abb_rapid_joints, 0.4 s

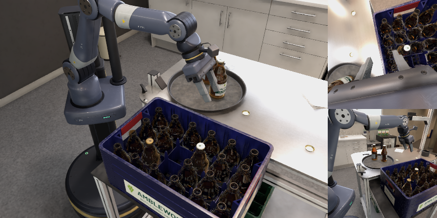R joints -48 36 52 0 63 -1, 490 472 1185, 33 37 -87, 75 -67 0, 54. Torso joints 530. Camera 1130 235 1683, -76 10 -64, 16 99 -3
MoveAbsJ [-47.5,36.0,51.8,0.2,62.6,-0.9], vmax, fine, tool0;
g_MoveTo 54.3;
Set_torso [530.0];

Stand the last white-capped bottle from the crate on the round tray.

MoveAbsJ [-41.2,41.9,52.9,-0.3,55.8,0.4], vmax, fine, tool0;
